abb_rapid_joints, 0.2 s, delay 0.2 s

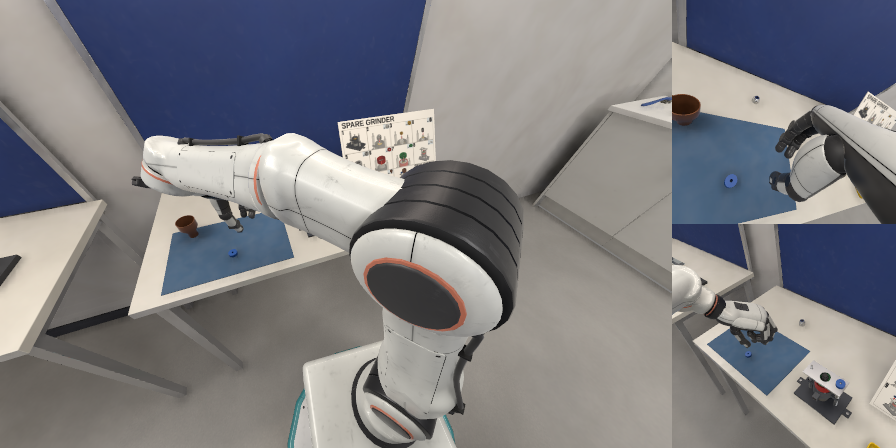R joints -42 3 102 -58 73 58, 538 284 135, 0 1 -100, 93 -38 0, 36, tips 21 38 177, 34 95 178, 9 95 178, -14 57 93, -30 55 84. Torso joints 364. Camera 19 137 592, 68 -17 -72, -25 -97 0
MoveAbsJ [-42.1,3.1,102.0,-58.1,73.4,58.4], vmax, fine, tool0;
g_MoveTo 35.9;
Set_thumb [21.2,37.7,176.7];
Set_index [33.7,94.9,178.0];
Set_middle [8.8,95.0,177.7];
Set_ring [-14.0,56.7,93.5];
Set_little [-30.0,55.1,84.4];
Set_torso [363.7];

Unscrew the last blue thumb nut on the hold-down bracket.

MoveAbsJ [-38.8,4.5,95.4,-63.7,88.8,60.0], vmax, fine, tool0;
Set_thumb [21.3,37.1,176.4];
Set_index [33.8,95.0,178.1];
Set_middle [8.8,95.3,177.7];
Set_ring [-14.1,57.0,93.3];
Set_little [-29.5,54.9,84.4];
